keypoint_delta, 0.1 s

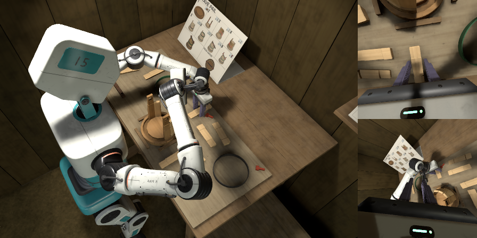R 32 936 798, 21 67 71, 5 72 -70, 30. L 102 1273 902, -1 100 0, -55 0 84, 44. Base. Camera 1299, 0 83 56, 100 0 0

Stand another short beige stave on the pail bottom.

R500500500 L500500500522500466478500533 B500500500
